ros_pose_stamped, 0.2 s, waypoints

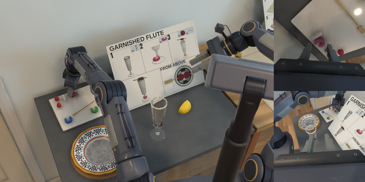R 442 -63 326, 8 82 -57, 100 -9 0, 31. L 684 408 42, 9 24 -97, -93 37 0, 44. Base. Camera -421 273 1150, 68 -10 -72, -17 -99 -2
right_pose: {position: {x: 0.4421, y: -0.0632, z: 0.3256}, orientation: {x: -0.656, y: -0.596, z: -0.341, w: 0.313}}
right_gripper: {position: 0.0305}
left_pose: {position: {x: 0.6842, y: 0.4079, z: 0.0419}, orientation: {x: -0.557, y: 0.820, z: 0.074, w: 0.108}}
left_gripper: {position: 0.0435}
base: {forward: 0.0000, left: 0.0000, turn_left: 0.000}

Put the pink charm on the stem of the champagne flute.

right_pose: {position: {x: 0.4417, y: -0.0632, z: 0.3257}, orientation: {x: -0.656, y: -0.596, z: -0.341, w: 0.313}}
left_pose: {position: {x: 0.6845, y: 0.4085, z: 0.0285}, orientation: {x: -0.560, y: 0.818, z: 0.074, w: 0.108}}
